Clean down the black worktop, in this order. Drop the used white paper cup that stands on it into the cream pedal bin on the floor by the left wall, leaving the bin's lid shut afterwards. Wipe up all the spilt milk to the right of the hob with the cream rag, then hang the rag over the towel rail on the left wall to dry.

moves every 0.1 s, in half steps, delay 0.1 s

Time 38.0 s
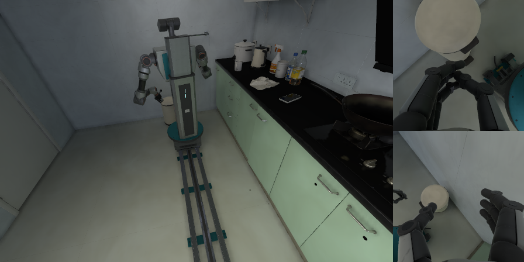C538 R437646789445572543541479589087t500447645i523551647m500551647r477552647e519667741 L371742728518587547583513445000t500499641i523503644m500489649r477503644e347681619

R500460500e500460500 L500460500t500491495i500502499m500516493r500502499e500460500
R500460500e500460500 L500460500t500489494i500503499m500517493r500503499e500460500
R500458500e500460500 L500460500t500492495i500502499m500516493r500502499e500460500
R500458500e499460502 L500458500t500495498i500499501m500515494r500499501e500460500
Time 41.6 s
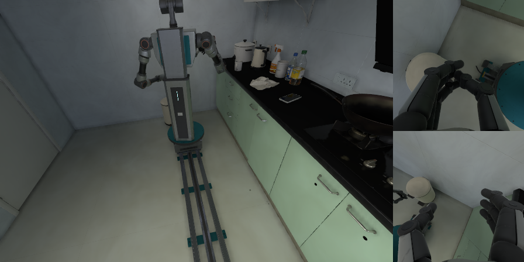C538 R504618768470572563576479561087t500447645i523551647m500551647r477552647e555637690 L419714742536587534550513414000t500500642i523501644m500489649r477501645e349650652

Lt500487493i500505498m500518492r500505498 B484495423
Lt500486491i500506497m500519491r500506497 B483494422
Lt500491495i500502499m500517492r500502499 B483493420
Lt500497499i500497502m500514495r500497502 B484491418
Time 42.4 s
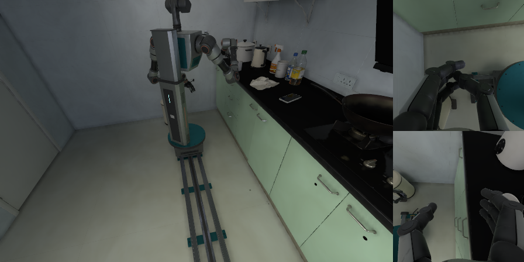C538 R566618709504572570596479517087t500447645i523551647m500551647r477552647e573637617 L479714727548587512503513401000t500498641i523503643m500488650r477503644e374650683

Lt500495497i500501500m500515494r500501500 B487487419
Lt500491495i500504498m500516493r500504498 B489486421
Lt500492496i500503498m500514493r500503498 B490486423
Lt500494497i500501499m500514494r500501499 B491487424
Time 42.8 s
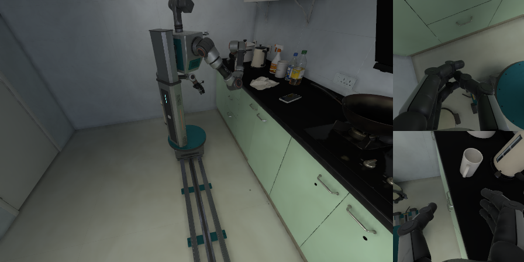C538 R587618670521572566597479493087t500447645i523551647m500551647r477552647e571637579 L507714709550587500478513403000t500499641i523503644m500489649r477503644e395650692

Lt500494497m500515494r500501500 B492487427
Lt500492496i500501500m500516493r500501500 B494487431
B495487434
Lt500495497i500500501m500515493r500499500 B495489437
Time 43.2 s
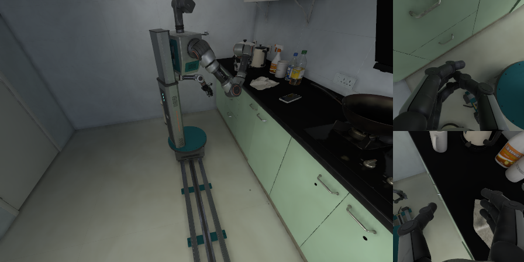C538 R599618632535572560593479471087t500447645i523551647m500551647r477552647e562637546 L530714688549587489457513411000t500498641i523503643m500489649r477504643e417650697

Lt500498499i500498501m500513494r500498501 B497490442
Lt500499500i500497501m500513495r500497501 B498491447
Lt500496498i500499500m500514494r500499500 B498492451
Lt500494497i500501500m500515494r500501500 B499493456
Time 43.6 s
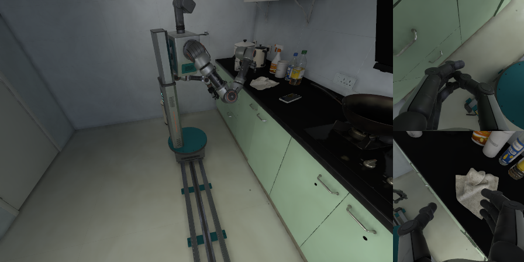C538 R603618602545572553587479455087t500447645i523551647m500551647r477552647e551637523 L545714669546587481442513420000t500499642i523502644m500489649r477502644e435650698

Lt500493496i500502499r500502499 B500493462
B500494467
Lt500497498i500499500m500514494r500499500 B499496473
Lt500495498i500499500m500515494r500499500 B499497479
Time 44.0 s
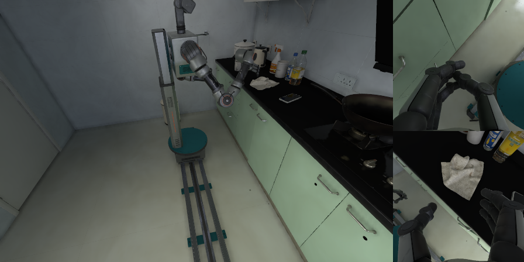C538 R603618582551572548581479445087t500447645i523551647m500551647r477552647e542637509 L554714656543587476433513427000t500498641i523503643m500489649r477503643e449650697

Lt500493497i500501500m500516494r500501500 B500498484
Lt500491495i500503499m500517493r500503499 B501499490
Lt500494497i500501500m500515494r500501500
Lt500502501i500496502m500511495r500495502
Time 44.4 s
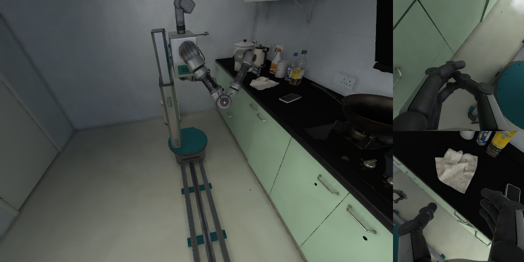C538 R603618575553572545579479442087t500447645i523551647m500551647r477552647e538637504 L556714651542587474430513430000t500497641i523504643m500488650r477504643e454650696

Lt500504502i500494503m500510496
Lt500502501i500496502m500511496r500496502
Lt500494497i500502499m500514494r500502499
Lt500491495m500515493r500504498
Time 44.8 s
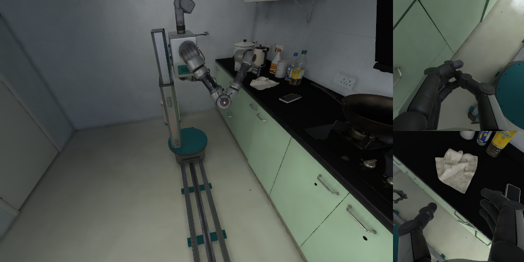C538 R603618575553572545579479442087t500447645i523551647m500551647r477552647e538637504 L556714651542587474430513430000t500500642i523500645m500490649r477500645e454650696

Lt500493496i500503498m500514494r500503498
Lt500495497i500501499m500514494
Lt500493496i500501499m500515493r500501499
Lt500491495i500502499m500517493r500502500
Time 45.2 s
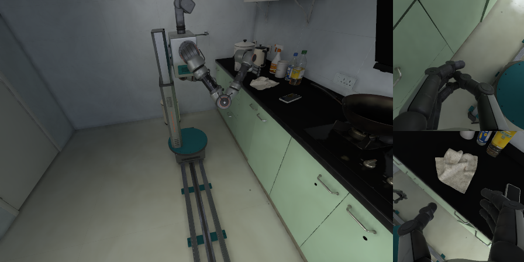C538 R603618575553572545579479442087t500447645i523551647m500551647r477552647e538637504 L556714651542587474430513430000t500498641i523503643m500489649r477503643e454650696

Lt500489494i500503499m500518492r500503499
Lt500490494r500502499
Lt500496498i500498501m500514494r500498501
Lt500499500i500496502m500513495r500496502
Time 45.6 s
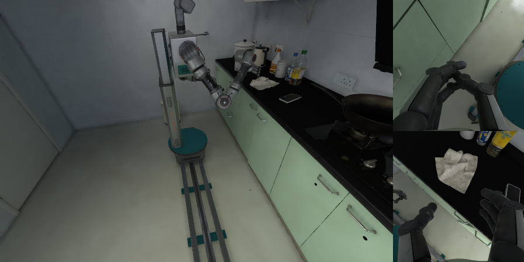C538 R603618575553572545579479442087t500447645i523551647m500551647r477552647e538637504 L556714651542587474430513430000t500497640i523505643m500489649r477505642e454650696

hold
Lt500497498i500498500m500514494r500499500
R503502505499502502500t500504500i500497500m500497500r500497500 Lt500497498i500499500m500513494r500499500
R510506520500510506500t500506500i500496500m500496500r500496500e522488510 Lt500496498i500501500m500514494r500501500
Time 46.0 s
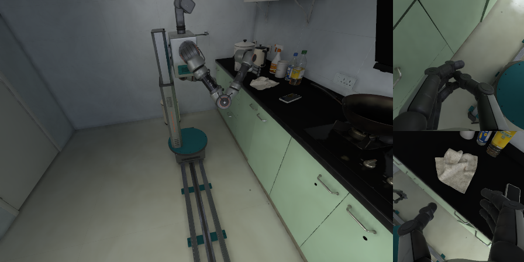C538 R603618575553572545579479442087t500447645i523551647m500551647r477552647e538637504 L556714651542587474430513430000t500499641i523502644m500489649r477502644e454650696

R517510537500518513500t500505500i500496500e539474515 Lt500489493i500504498m500518492r500504498
R525514553498524518500i500496500m500496500r500496500e554464529 Lt500488493i500505498
R528518560497526520500i500496500m500496500r500496500e559460539 Lt500492496i500502499m500516493r500502499
R528518560497528520500t500502500r500496500e559458543
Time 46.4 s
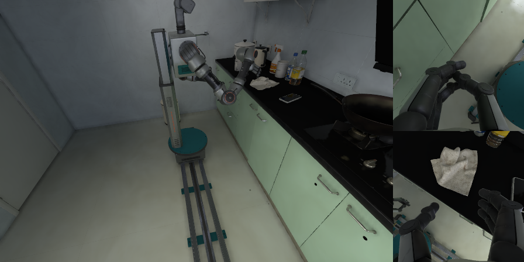C538 R608621586550579535569488429077t500451645i523546647m500546647r477547647e549630510 L556714651542587474430513430000t500497640i523505642m500489649r477505642e454650696

R528518560497528520500t500503500e557454544 Lt500495498i500498501m500515493r500498501
R529518558497528520500t500501500r500499500e552452547 Lt500497498i500497501m500514494r500497501
R528520556499528521500t500499500e545454549 Lt500498499i500497501
R526522549499528521500t500499500e537460548 Lt500496498i500499501m500515494r500499501
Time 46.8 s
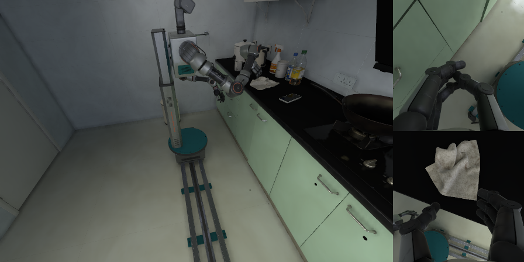C538 R614625598544586525555496417074t500453645i523545647m500545647r477545647e558622518 L556714651542587474430513430000t500498641i523503643m500489649r477503643e454650696

R526528542499522516500t500504500i500498500m500498500r500498500e526466541 Lt500490495i500503499m500518492r500503499
R530544537499512508500t500500499i500500499m500500499r500500499e518472521
R532554530t500503500i500498500m500499500r500498500e513482506 Lt500496498i500499500m500515494r500499500
R529554520t500501500i500501500r500501500e503498505 Lt500502501i500495502m500512495r500495502
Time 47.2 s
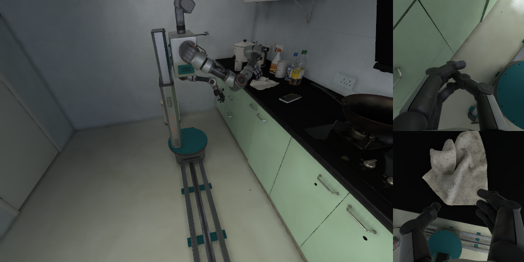C538 R620634607538591518543500410072t500454645i523544646m500544647r477544646e565614526 L556714651542587474430513430000t500497640i523505643m500488649r477505643e454650696

R521542511i500500501 Lt500503501m500512495
R509522505i500501500r500501500 Lt500495497i500501500m500515493r500500501
Lt500489494i500505498m500518492r500505498
Rm500501500 Lt500487493i500506497m500519492r500507497
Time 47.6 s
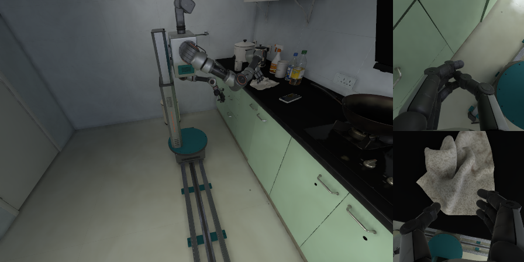C538 R624641609538591518544500410071t500455645i523544647m500543647r477544647e565614528 L556714651542587474430513430000t500498641i523502644m500489649r477501644e454650696

Lt500494497i500501499m500516493r500502499
Lt500501501i500495502m500512495r500495502
Lt500502501
Lt500499499i500497501m500513494r500497501
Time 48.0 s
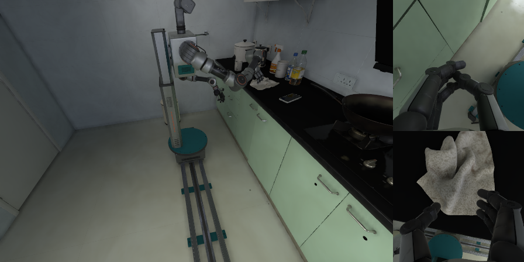C538 R624641609538591518544500410072t500455645i523544647m500544647r477544647e565614528 L556714651542587474430513430000t500498641i523502644m500489650r477502644e454650696

Lt500494497i500502499m500515493r500502499
Lt500489494i500505498m500518492r500505498
Lt500486492i500506497m500520491r500506497
Lt500493496i500501499m500516493r500501499
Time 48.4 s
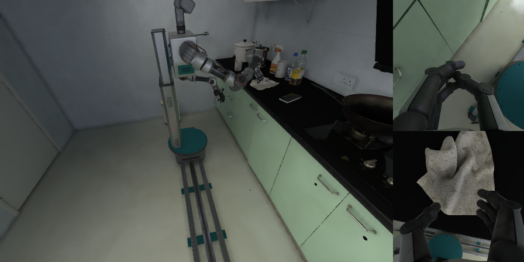C538 R624641609538591519544500410072t500455645i523544647m500544647r477544647e565614528 L556714651542587474430513430000t500497640i523505643m500489649r477505643e454650696

Lt500500501i500496502m500513495r500496502
Lt500499500
Lt500497498i500498501m500515494r500498501
Lt500501500i500498501m500512495r500498501
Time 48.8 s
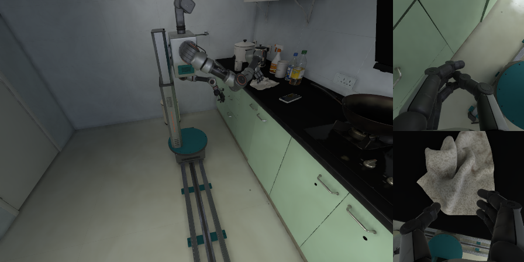C538 R624641609538591519544500410072t500455645i523544647m500544647r477544647e565614528 L556714651542587474430513430000t500498641i523502644m500488650r477502644e454650696

Lt500499500m500513495
Lt500495497i500501499m500515493r500501499
Lt500493496i500503498m500516493r500503498
Lt500494497i500502499m500515493r500502499
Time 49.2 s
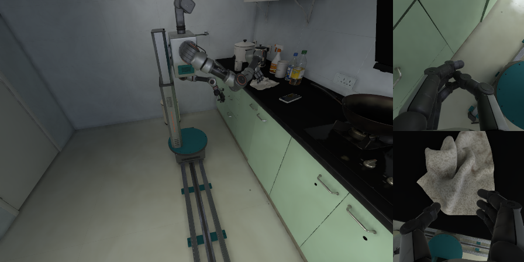C538 R624641609538591519544500410072t500455645i523544647m500544647r477544647e565614528 L556714651542587474430513430000t500498641i523502643m500489649r477502643e454650696

Lt500489494i500504498m500518492r500504498
hold
Lt500493497i500501500m500516493r500501500
Lt500497498i500498501m500515493r500498501
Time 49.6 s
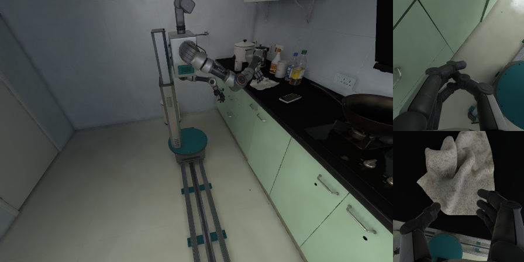C538 R624641609538591519544500410072t500455645i523544647m500544647r477544647e565614528 L556714651542587474430513430000t500496640i523505642m500488650r477505642e454650696

Lt500499500i500496502m500514494r500496502
Lt500501500i500496502m500513495r500496502
Lt500495497i500500501m500516493r500499500
Li500501499r500501499
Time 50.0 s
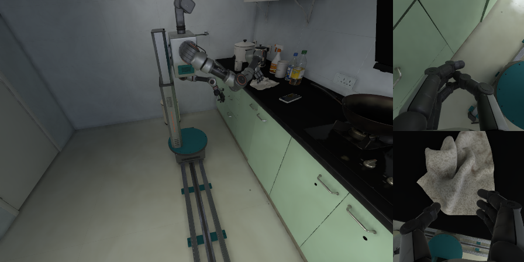C538 R624641609538591519544500410072t500455645i523544647m500544647r477544647e565614528 L556714651542587474430513430000t500498641i523502644m500489649r477502644e454650696

Lt500492496i500503499m500517493r500503499
Lt500491495i500503498m500518492r500503499
Li500502499
Lt500497499i500498501m500515494r500498501
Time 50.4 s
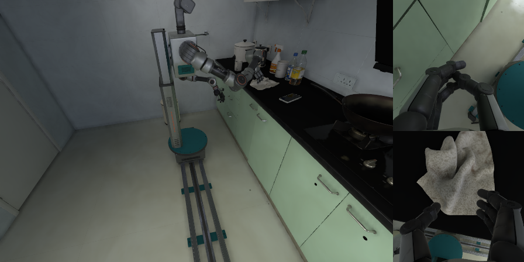C538 R624641609538591519544500410072t500455645i523544647m500544647r477544647e565614528 L556714651542587474430513430000t500497640i523505643m500488649r477505643e454650696

Lt500498499m500514494
hold
Lt500498499
Lt500496498m500515494
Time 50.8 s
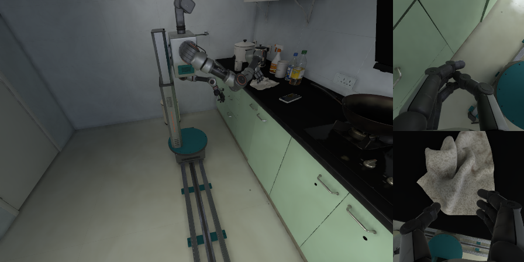C538 R624641609538591519544500410072t500455645i523544647m500544647r477544647e565614528 L556714651542587474430513430000t500497641i523503644m500488649r477503644e454650696

Lt500495498i500501500r500501500
R501502503t500503500i500497500m500498500r500497500
R508512507t500505500i500495500m500495500r500495500 Lt500497499i500499500r500499500
R513524511i500495500 Lt500501501i500497501m500512495r500497501
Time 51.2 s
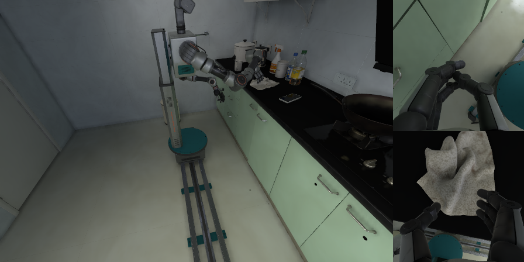C538 R625642609538591519544500410070t500456645i523543647m500543647r477543647e565614528 L556714651542587474430513430000t500497641i523503644m500488650r477503644e454650696

R512530508t500505500i500495500m500495500r500495500 Lt500502501i500496501
R509528505t500505500i500495500m500495500r500495500 Lt500498499i500499500m500514494r500499500
R506526502t500505500i500495500m500495500r500495500 Lt500494497i500503499m500516493r500502499
R502524501t500505500i500495500m500495500r500495500 Lt500492495i500504498r500504498
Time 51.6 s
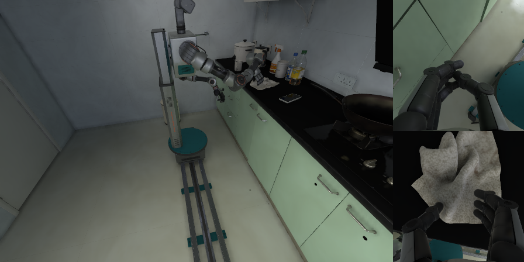C538 R627648611538591518544500410059t500461645i523537647m500537647r477537647e565615530 L556714651542587474430513430000t500498641i523501644m500489650r477501644e454650696

R500516500t500505500i500495500m500495500r500495500 Lt500492496m500516493
Rt500505500i500495500m500495500r500495500 Lt500495498i500501500m500515494r500501500
Rt500505500i500495500m500494500r500495500 Lt500494497m500516493
Rt500505500i500495500m500494500r500495500 Lt500497499i500499501m500515494r500498501
